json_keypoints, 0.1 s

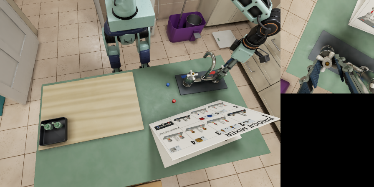R 487 446 1005, 0 0 -100, 67 -74 0, 39. Base. Camera 804 -71 1639, -39 8 -92, 20 98 1
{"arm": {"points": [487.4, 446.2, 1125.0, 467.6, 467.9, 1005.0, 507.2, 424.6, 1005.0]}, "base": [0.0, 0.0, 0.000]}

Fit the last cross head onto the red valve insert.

{"arm": {"points": [487.1, 446.0, 1119.0, 470.6, 464.7, 999.0, 504.3, 427.8, 999.0]}}
